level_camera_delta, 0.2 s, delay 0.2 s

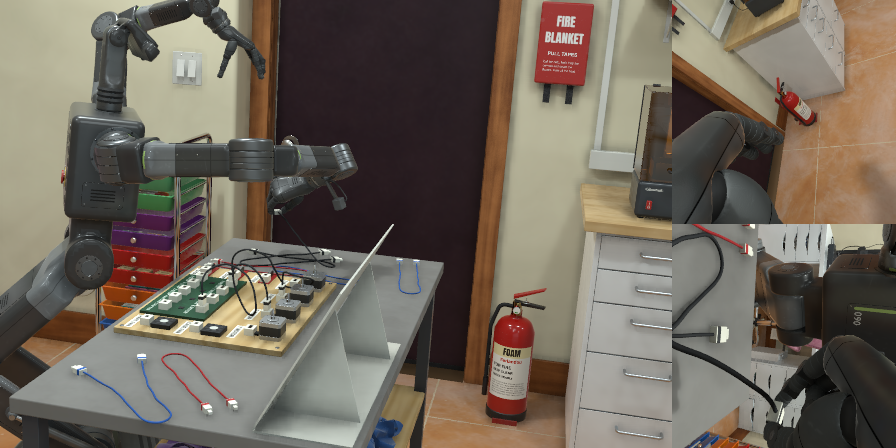R -117 535 2187, -29 69 66, -92 0 -40, 5, tips 15 33 124, 16 62 126, 7 43 68, -9 40 60, -21 40 54. L -258 237 2567, 0 100 0, -96 0 -29, 96, tips 15 12 123, 21 -106 124, 4 -106 125, -13 -107 122, -28 -104 102. Base. Camera 1498, 1 25 97, 100 -5 0

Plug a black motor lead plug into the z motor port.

R501491500500500500495t501512496i502489496m500500497r499500497l500500498 L500500500500500500500 B500500500
